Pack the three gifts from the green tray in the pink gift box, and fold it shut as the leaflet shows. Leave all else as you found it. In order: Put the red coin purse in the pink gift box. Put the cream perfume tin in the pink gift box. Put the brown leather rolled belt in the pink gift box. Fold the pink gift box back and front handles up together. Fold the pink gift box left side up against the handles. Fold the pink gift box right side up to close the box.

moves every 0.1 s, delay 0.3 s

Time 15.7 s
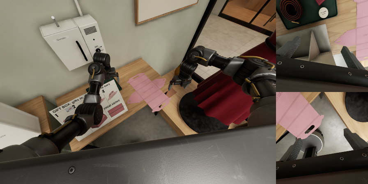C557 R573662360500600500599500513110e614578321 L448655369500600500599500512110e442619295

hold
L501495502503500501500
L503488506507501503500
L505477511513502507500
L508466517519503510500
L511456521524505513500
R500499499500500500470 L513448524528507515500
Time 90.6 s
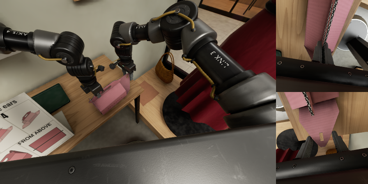C557 R482633364501600500427500569051e530541335 L444626324500600500573500431004e391532312

R489499488
R491500490
R493501492
R494501494
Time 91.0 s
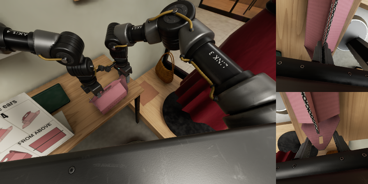C557 R476633358500600500427500568056e528541334 L445626324500600500572500431004e391532312

R494500494
R495500495
R496500496
hold
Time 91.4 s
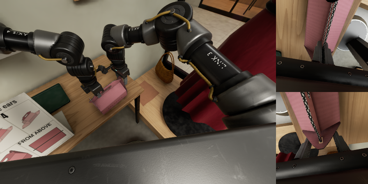C557 R474633355500600500427500568056e526541333 L445626324500600500572500431004e391532312

hold
hold
L501500500500501500514
L501500500500501500512
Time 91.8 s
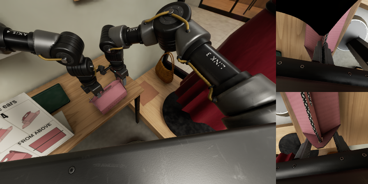C557 R473633354500600500427500568056e526541333 L445626324500600500572500431004e391532312

hold
hold
R503498503500500500514 L500495500500500500540
R510495509 L499487499500500500540
R519485516 L499474498500499500540
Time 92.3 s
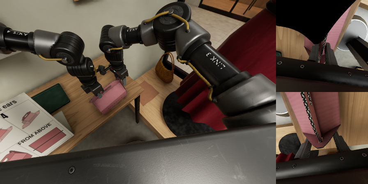C557 R472633354500600500427500568056e525541332 L445626324500600500572500431016e391532312

R526473519 L498463496500499500539e496470489
R528462519 L490460493e491459481
R528457516 L476464488
R523462511e520468498 L465473484
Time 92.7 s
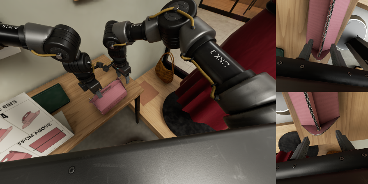C557 R479627359500600500427500568070e531537334 L444617323500600500573500431060e390524309

R517471508 L458480484
R510483505 L461486486e468492469
R504492502 L472491489
L485495493
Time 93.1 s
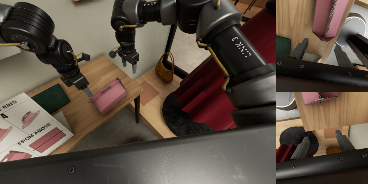C557 R489612365500600500427500568070e540525334 L432604318500600501573500431070e378514297

L494498497
hold
hold
hold
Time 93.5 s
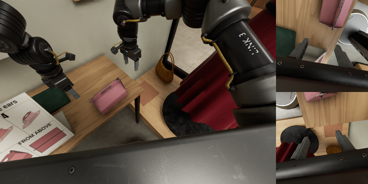C557 R490610365500600500427500568070e541524334 L423602315500600500573500431070e371513290

hold
hold
hold
hold
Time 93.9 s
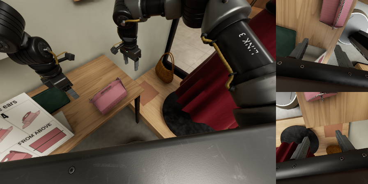C557 R490610365500600500427500568070e541524334 L424602315500600500573500431070e371513290

hold
R500500500 L500500500
hold
hold
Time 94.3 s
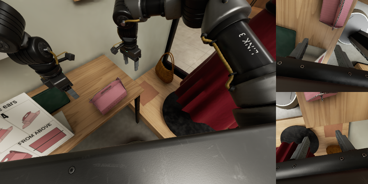C557 R490610365500600500427500568070e541524334 L424602315500600500573500431070e371513290

hold
hold
hold
hold
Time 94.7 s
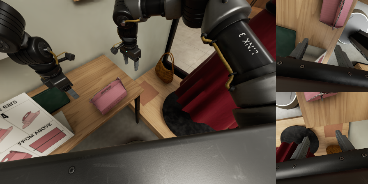C557 R490610365500600500427500568070e541524334 L424602315500600500573500431070e371513290

done
